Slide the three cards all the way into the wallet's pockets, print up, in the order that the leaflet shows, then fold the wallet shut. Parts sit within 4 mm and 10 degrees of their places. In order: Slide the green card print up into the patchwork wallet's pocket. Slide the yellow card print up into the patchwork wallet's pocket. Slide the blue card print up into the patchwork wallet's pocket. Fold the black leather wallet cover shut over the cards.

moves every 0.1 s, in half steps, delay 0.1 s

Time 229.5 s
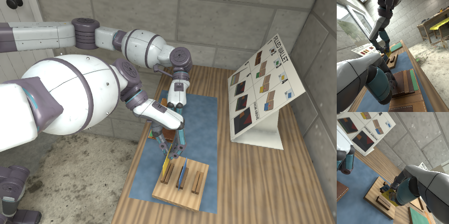C543 R507630351512594469594480473000t522551652i531566654m506567654e427544277 L511650396496594466499534594000t530446600i528451649m508446594e417605485

R491482508
R494488508
R498494504
hold
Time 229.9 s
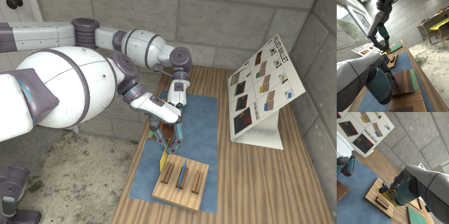C543 R505627353511594469594480473000t522551652i531566654m506567654e427542278 L511650396496594466499534594000t530446600i528451649m508446594e417605485

hold
R501500502503504500500
R500500503504508499500
R498500504509514498500m500490495
R498498507510518496500
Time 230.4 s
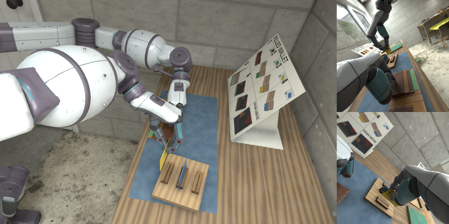C543 R505627353511595471593480469000t522551652i531566654m506567654e427543278 L511650396496594466499534594000t530446600i528451649m508446594e417605485

R497496508514524495500
R496494511517528495500
R495494510519532494500e505504512
R495496510519532494500
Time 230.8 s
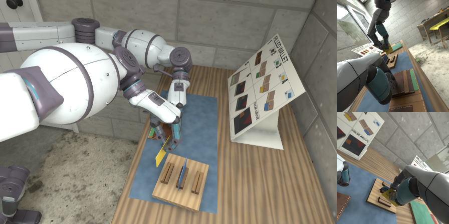C543 R504626355510598480585482451000t522551652i531566654m505567654e428545280 L511650396496594466499534594000t530446600i528451649m508446594e417605485

R495496510519530494500
R495498510517530495500
R494498511517530495500
R492500512519530494500
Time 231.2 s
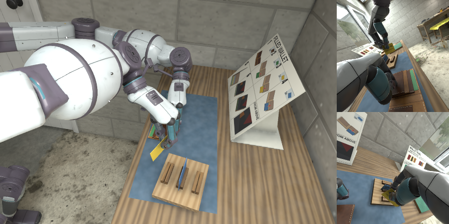C543 R503626357511599491571486431000t522551652i531566654m505567654e429547281 L511650396496594466499534594000t530446600i528451649m508446594e417605485

R491500511519532494500
R492500509517532495500
R494500511517530495500
R494502511519530494500
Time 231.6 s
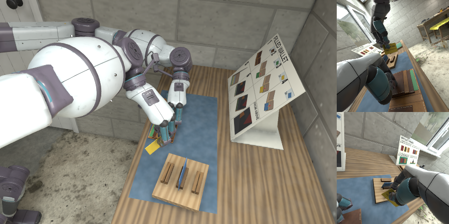C543 R502625360514599502554494416000t522551652i531566654m505567654e431550282 L511650396496594466499534594000t530446600i528451649m508446594e417605485

R494502511519530494500t503525490i497483493
R494502511517530495500
R494502511517530495500
R494502511519530494500
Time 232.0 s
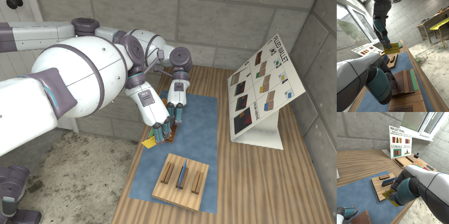C543 R500626363520597511534504406000t521550653i528566654m505566654e432553282 L511650396496594466499534594000t530446600i528451649m508446594e417605485

R492504509519530494500
R492504509519530494500e503510500
R494504511519532494500
R494504511519532497500
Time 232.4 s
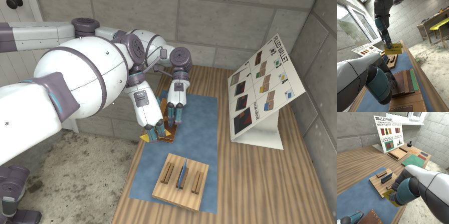C543 R499626365528594519513516402000t521550653i527566654m505566654e432555282 L511650396496594466499534594000t530446600i528451649m508446594e417605485

R492506512519530497500
R492508512519530494500
R492508512519530494500
R493506514519530494500
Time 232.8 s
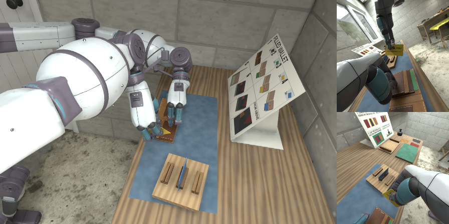C543 R498627368536590524493529405000t521550653i527566654m505566654e433559281 L511650396496594466499534594000t530446600i528451649m508446594e417605485

R492508515519530494500
R490508516519530494500
R490506516520530496500
R492508518519530497500
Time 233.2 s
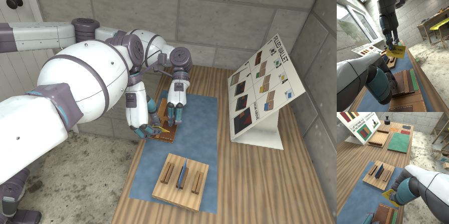C543 R496628371546585527474542413000t521551653i527566654m505566654e434563281 L511650396496594466499534594000t530446600i528451649m508446594e417605485

R490510519519530497500
R489510521519530494500
R486508520519530494500e502510499
R483510523519530494500
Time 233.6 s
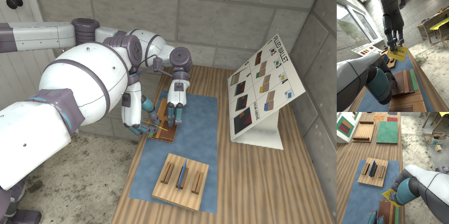C543 R494630376556578527457555429000t521551653i527566654m505566654e435566281 L511650396496594466499534594000t530446600i528451649m508446594e417605485

R480512526519530494500
R477516525519530494500
R480514526519530494500
R481516527520530496500
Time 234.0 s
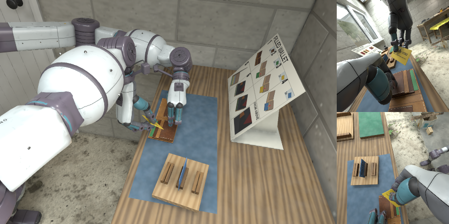C543 R491632380564573524447565445000t521551653i527566654m505566654e435570281 L511650396496594466499534594000t530446600i528451649m508446594e417605485

R484518527520530496500
R484518527519530494500
R484520527519528494500
R487520527519528494500t503525489m501492496
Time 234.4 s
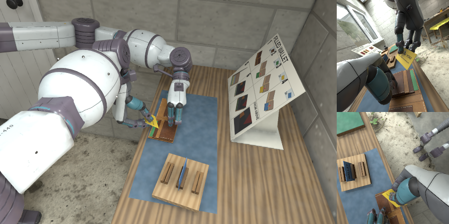C543 R488635386572567518440573467000t521551653i527566654m505566654e436574283 L511650396496594466499534594000t530446600i528451649m508446594e417605485

R491522526520530496500
R494524527520530496500e504520507
R496532525519530494500
R499536523519528494500
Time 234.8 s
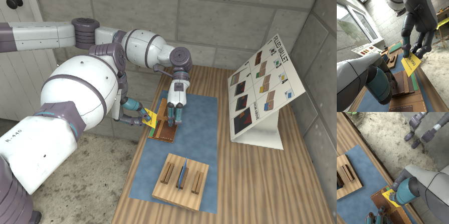C543 R486640391578562511439578491000t521551653i527566654m505566654e437579285 L511650396496594466499534594000t530446600i528451649m508446594e417606486

R498538515514522495500
R499536508509514498500
R500528503504506499500
R502520499
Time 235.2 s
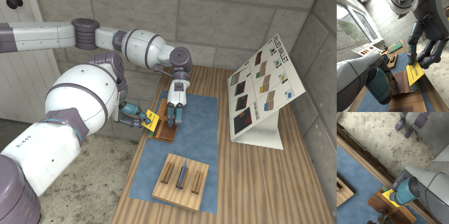C543 R486647393581559504441580506000t521551653i527566654m505566654e438584286 L511650396496594466499534594000t530446600i528451649m508446594e417606486

R502510499
R500504500
hold
hold
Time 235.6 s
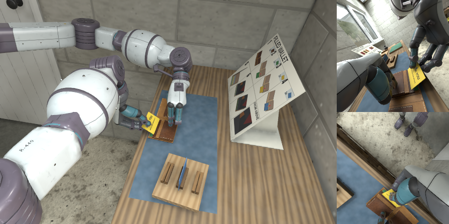C543 R486649393581559505441580507000t521551653i527566654m505566654e438585286 L511650396496594466499534594000t530446600i528451649m508446594e417606486

R502500499
hold
R500502497499500498500
R500504497
R499506498496500498500t502525490i502483492
R502506499496500498500
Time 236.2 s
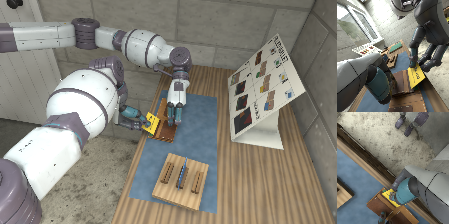C543 R486649393581558504442581506000t521551653i529566654m505566654e438585286 L511650396496594466499534594000t530446600i528451649m508446594e417606486

R500506500
R502506499499498498500
R503506500i497485493
R504504499
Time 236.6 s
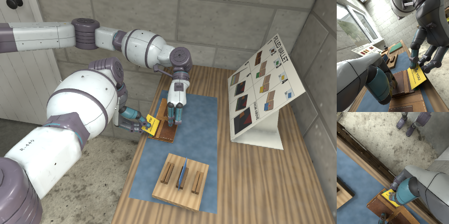C543 R486650392582557504443582504000t521550653i531566654m505566654e438585286 L511650396496594466499534594000t530446600i528451649m508446594e417606486

R506504500
R506502498
R506502498i500483493
R506500498
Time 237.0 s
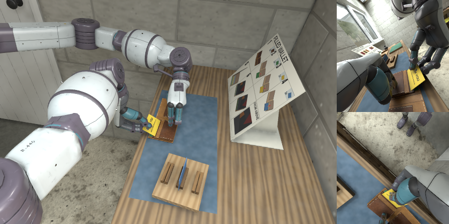C543 R487651392582557504442582504000t520551653i528567654m505566654e438586286 L511650396496594466499534594000t530446600i528451649m508446594e417606486

R506500500
R504500499
R504500499
hold
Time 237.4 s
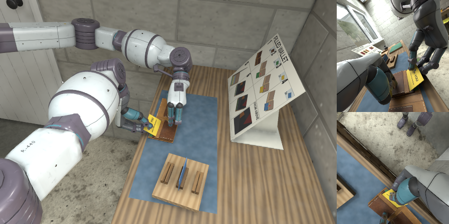C543 R488651392582557504442582504000t520551653i528566654m505566654e438586286 L511650396496594466499534594000t530446600i528451649m508446594e417606486

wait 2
R501500502500502500500
R503502500500504500500
R503502500500504500500
R503502500500504500500i501482492
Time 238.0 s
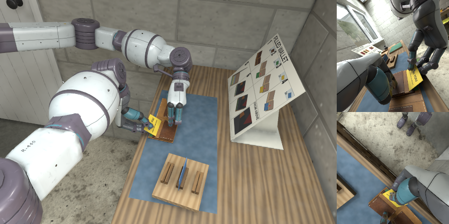C543 R488651392582557503443582505000t520551653i528566654m505566654e438586286 L511650396496594466499534594000t530446600i528451649m508446594e417606486

R503500500502504499500
hold
R500500500
hold
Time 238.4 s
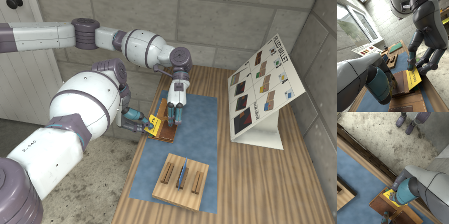C543 R489651392582557501443582507000t520551653i527566654m505566654e438586286 L511650396496594466499534594000t530446600i528451649m508446594e417606486

hold
L500500500
L500496500
L498492501
L496488501i499496502
L490488504i498491504
L484490503i498491504e489490515
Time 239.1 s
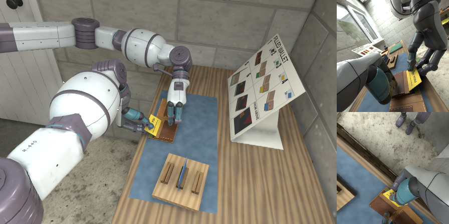C543 R489651392582557501443582507000t520551653i527566654m505566654e438586286 L511649396496594466499534594000t530445600i527448650m508446594e416605487

L481494506i499494503
L478494506
L480496507
L480496504
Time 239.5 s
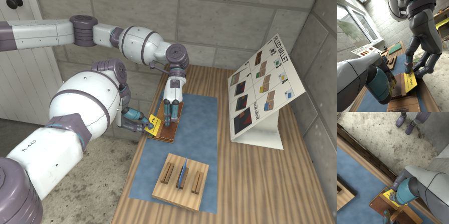C543 R489651392582557501443582507000t520551653i527566654m505566654e438586286 L507648397496594466499534594000t530445600i526440654m508446594e413604491

L480498504
L478500506
L478500506
L478500506
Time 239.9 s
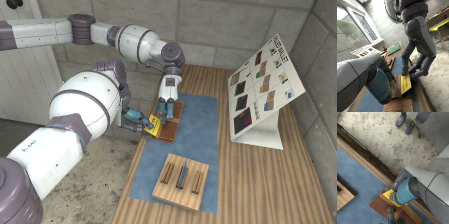C543 R489651392582557501443582507000t520551653i527566654m505566654e438586286 L502647398496594466499534594000t530445600i526440654m508446594e410604494

L481502506e486494515
L483506505
L487510503
L491514502
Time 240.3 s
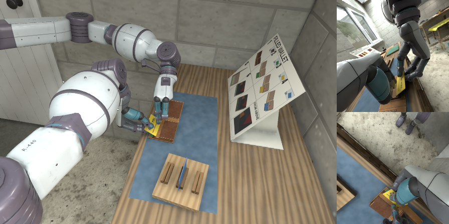C543 R489651392582557501443582507000t520551653i527566654m505566654e438586286 L498648399496594466499534594000t530445600i526440654m508446594e407604497

L498512501
L500508500
hold
hold
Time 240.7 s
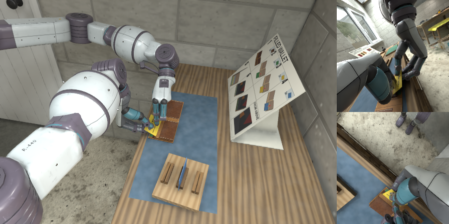C543 R489651392582557501443582507000t520551653i527566654m505566654e438586286 L498650399496594466499534594000t530445600i526440654m508446594e407605497

hold
Rt502513495i501491496m501496498
R503498500t500499500i500499500m500499500 L500502500
Ri500501500m500501500
L500504500i500501500
R498498501t500500499i500500499m500501500
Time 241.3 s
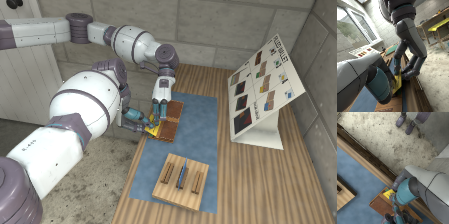C543 R489650392582557501443582507000t520549653i528568655m505568654e438586286 L498650399496594466499534594000t530445600i526440654m508446594e407605497

R496500501t500499500i500500499m500501500 L501504502i500502499
R491500502t500498500i499501500m500502500
R489500502i499501500m500502499 L500504500
R489500502 Li499500500
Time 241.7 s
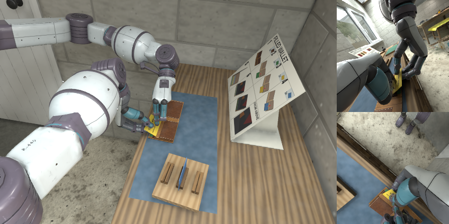C543 R488650392582557501443582507001t520548653i527570654m505569654e438585286 L498650399496594466499534594000t530446600i526441653m508446594e407605497

R489500502 L499502498i500499500
R487502503 Li500501500
R487500503m500499500 L500502500i500501500
R488500505 L500504500
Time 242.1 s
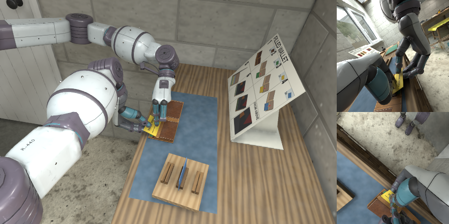C543 R485650393582557501443582507003t520547653i527570654m505571654e438586287 L498651399496594466499534594000t530446600i526441654m508446594e407605497

R490498504 L500504500
R489500502i501500500 L500504500
R489500502 L500506500i499500500
R489502502 L500506500i499500500
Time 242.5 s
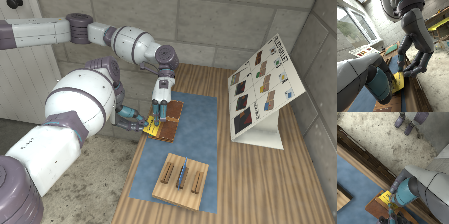C543 R483650393582557501443582507002t520547653i527571654m505570654e438586287 L498651399496594466499534594000t530446600i526441654m508446594e407605497

R490500504t500499500m500501500 L500504500i499500500
R491500502t501499500i501500500 L500502500i500501500
R493500501i502500501m500501501 L500502500
R493500501t501499501
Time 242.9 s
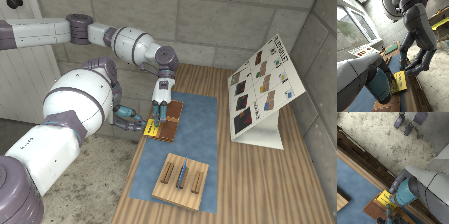C543 R481650394582557501443582507004t520546653i528570654m505570654e438586287 L498652399496594466499534594000t530445600i526440654m508446594e407606497

R493500501i501500500 L503502500
hold
L503502500i500501500
L503502500
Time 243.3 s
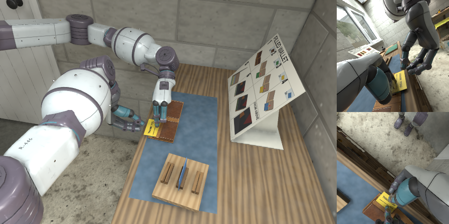C543 R480650394582557501443582507005t521545654i530570655m505571655e438586287 L498652399496594466499534594000t530445600i526440654m508446594e407606496

L504500499
hold
hold
hold
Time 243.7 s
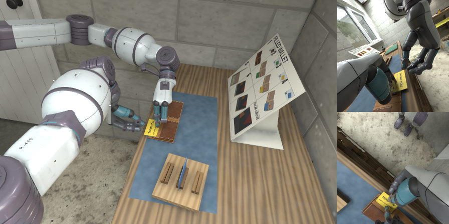C543 R480650394582557501443582507005t521545654i530571654m505571655e438586287 L499652399496594466499534594000t530446600i526440654m508446594e408606496

Rt506502500i501506501m500501500
Rt534515495i502531503m500519506
Rt555534480i505571492m499558506
Rt553552462i506589470m500594487
Rt524560450i505568464m501586471
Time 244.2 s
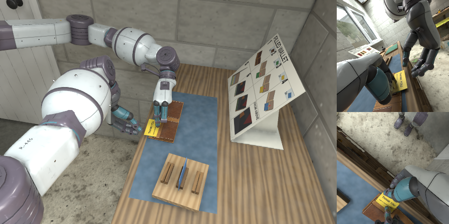C543 R480650394582557501443582507030t569568642i533625654m504613663e438586287 L499652399496594466499534594000t530446600i526440654m508446594e408606496

Rt496550456i503534473m502551472
Rt488527476m501519485
Rt491508495i499498502m501503497
Rt498490508i492472524m499475516
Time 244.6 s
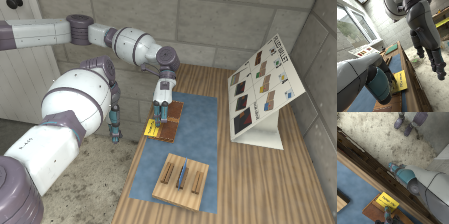C543 R480650394582557501443582507034t578625592i537676621m506683633e438586287 L499652399496594466499534594000t530446600i526440654m508446594e408606496

Rt493473516i487432537m499418520
Rt480457514i491402526m501384481
Rt464448501i497415507m503408446
Rt466458492i502453496m502459448
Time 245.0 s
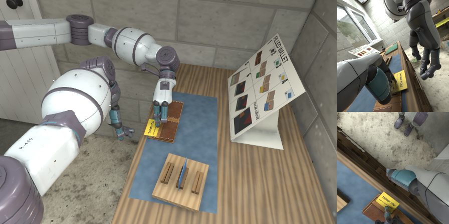C543 R480650394582557501443582507000t561592610i524590659m507574636e438586287 L499652399496594466499534594000t530446600i526440654m508446594e408606496

Rt478473493i501485496
Rt490490495i501495499m501498492
Rt493498494i501495499m500500495
R500500503 L502496499
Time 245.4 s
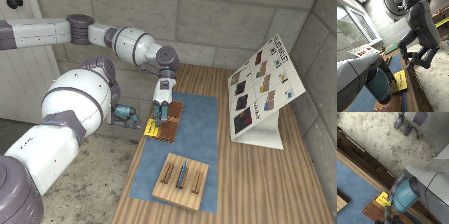C543 R480650394582557501443582507000t533555604i526562654m508554596e438586287 L499652399496594466499534594000t530446600i526440654m508446594e408606496

R500502506502500499500t497500498 L502490499
R501502510502500496500t499501498m500500499e501494507 L509482498
R502502514502500493500t499501498 L522480494
R502502517502498490500 L535484491i500499500e526488475
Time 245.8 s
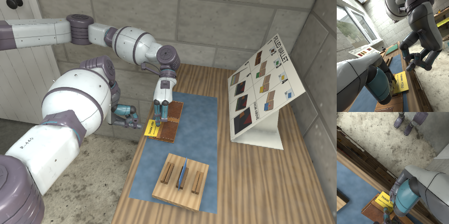C543 R480650395583555502445583507000t530554601i526560654m508554593e438585288 L500650399496594466499534594000t530446600i526440654m508446594e409605495

R503508516502498490500 L542492490i500499500
R506508513501498492500 L545498490i500501500
R508508512500500494500 L542500490i500499500
R508508509 L533506492i500499500
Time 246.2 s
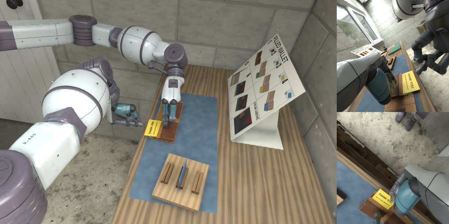C543 R481651399587550503450586507000t530554600i526560654m508554593e438586291 L508648397496594466499534594000t530446600i526440654m508446594e415604487

R507508508 L520510496i500499500
L510512496
R501502502 L504510499i500501500
hold
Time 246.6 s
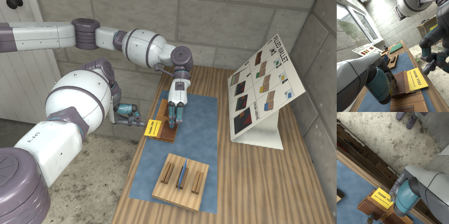C543 R482653400587550503450586508000t530554600i526560654m508554593e439587292 L512650396496594466499534594000t530445600i526440654m508446594e417605485

L500504500
hold
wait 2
R502500499
R504500499
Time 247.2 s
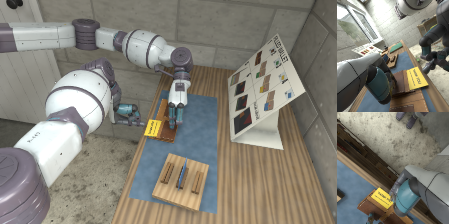C543 R482653400587550503450587508000t530554600i526560654m508554593e439587292 L512651396496594466499534594000t530445600i526440654m508446594e417606485

R509500498
R509502498
R509502498
R507500499
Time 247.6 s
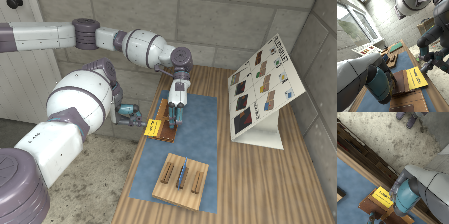C543 R484653399587550503450586508000t530554600i526560654m508554593e439587291 L512651396496594466499534594000t530445600i526440654m508446594e417606485

R509500498
R509500498
R510500499
R510498499
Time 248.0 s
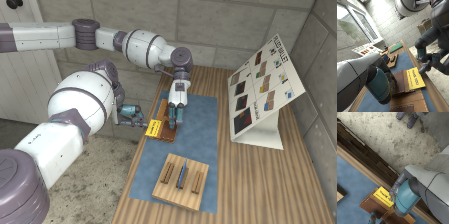C543 R486653399587550503450586508000t530554600i526560654m508554593e439587291 L512651396496594466499534594000t530445600i526440654m508446594e417606485

R510500499
R510500496
R510500496
R509498498
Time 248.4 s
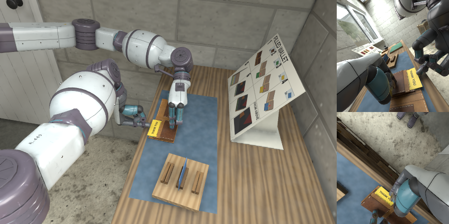C543 R488653398587550503450586508000t530554600i526560654m508554593e438587291 L512651396496594466499534594000t530445600i526440654m508446594e417606485

R510498499 Li500501499
R510500499
R509500498
R509502498 Li499497501
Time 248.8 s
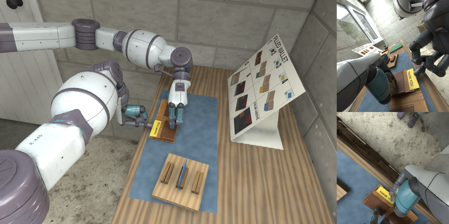C543 R489652398587550503450586508000t530554600i526560654m508554593e438587291 L512650396496594466499534594000t530445600i526440653m508446594e417606485

R509500498 Li500502500
R509500498 Li499497501
R507500499 Li500501500
R507500499e500494500 Li501504498
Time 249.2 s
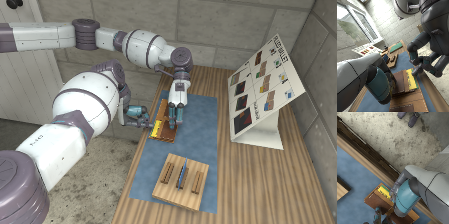C543 R491652398587550503450586508000t530554600i526560654m508554593e438587291 L512651396496594466499534594000t530445600i526439654m508446594e417606485

R504502499
Li501504498
Li500502500
hold
